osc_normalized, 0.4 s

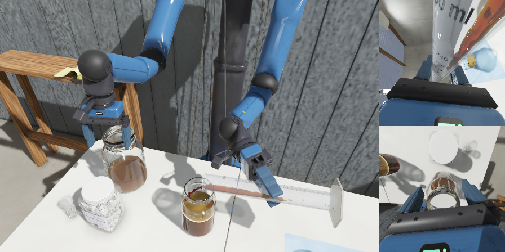R 680 -216 233, 11 2 -99, 22 -98 1, 94. L 720 239 219, 78 60 -16, -28 11 -95, 45. Camera 1124 156 710, -75 -23 -62, -29 96 0

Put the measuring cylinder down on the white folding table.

[0.000, 0.000, 0.000, 0.000, 0.000, 0.000, -1.00, 0.001, -0.048, 0.103, 0.175, -0.008, 0.001, 0.24]
